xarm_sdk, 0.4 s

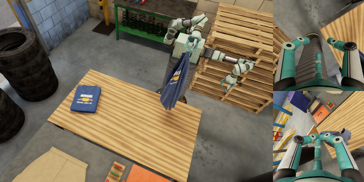R 538 26 826, 79 1 -61, -59 -27 -76, 0, tips 0 -8 144, 5 7 144, -5 0 142. L 357 447 421, 8 0 -100, 100 0 8, 56, tips 0 36 147, 31 -18 147, -31 -18 147. Base. Camera 1592 21 1604, -57 -21 -80, -40 92 4
right.set_servo_cartesian([538.5, 26.1, 825.8, -128.9, -12.0, -79.7])
right.set_gripper_position(0)
right.move_thumb(0.0, -7.7, 144.3)
right.move_index(5.4, 7.3, 143.5)
right.move_middle(-5.4, -0.3, 142.1)
left.set_servo_cartesian([356.9, 446.7, 421.4, 175.6, -0.3, 89.8])
left.set_gripper_position(335)
left.move_thumb(0.0, 35.8, 146.8)
left.move_index(31.2, -18.0, 146.9)
left.move_middle(-31.4, -18.1, 146.8)
base.move(0.0, 0.0, 0.0)

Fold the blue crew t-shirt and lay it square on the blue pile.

right.set_servo_cartesian([539.2, 26.8, 825.9, -128.9, -12.2, -79.7])
right.set_gripper_position(218)
right.move_thumb(0.0, 20.0, 123.5)
right.move_index(-25.4, -14.6, 111.3)
right.move_middle(25.6, -15.1, 112.1)
left.set_servo_cartesian([357.6, 447.6, 420.8, 175.6, -0.1, 89.8])
left.set_gripper_position(337)
left.move_thumb(0.0, 35.9, 146.8)
left.move_index(31.6, -18.0, 147.0)
left.move_middle(-31.9, -17.9, 146.6)
base.move(-0.2, -32.8, -0.3)
